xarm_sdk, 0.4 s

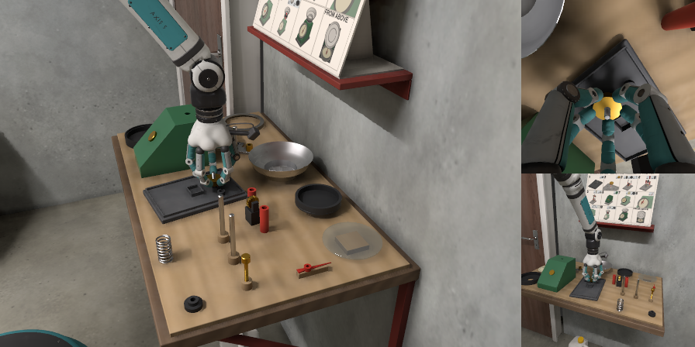R 623 -222 50, 0 0 -100, -99 10 0, 33, tips 0 -25 146, 22 -7 146, 16 18 147, -14 20 147, -24 -9 146. Base. Camera 205 -1087 604, 46 73 -50, 84 -54 -1
arm.set_servo_cartesian([622.9, -222.2, 50.1, 179.9, 0.1, -95.9])
arm.set_gripper_position(177)
arm.move_thumb(0.0, -25.0, 146.2)
arm.move_index(22.1, -7.3, 146.1)
arm.move_middle(16.0, 17.9, 146.9)
arm.move_ring(-14.3, 19.8, 146.9)
arm.move_little(-23.7, -9.1, 146.2)
base.move(0.0, 0.0, 0.0)

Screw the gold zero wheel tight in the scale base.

arm.set_servo_cartesian([622.1, -222.6, 53.2, 179.9, 0.0, -95.7])
arm.set_gripper_position(194)
arm.move_thumb(0.0, -26.4, 145.5)
arm.move_index(24.3, -7.4, 145.4)
arm.move_middle(17.7, 20.0, 146.1)
arm.move_ring(-14.9, 22.3, 146.3)
arm.move_little(-25.4, -8.8, 145.6)
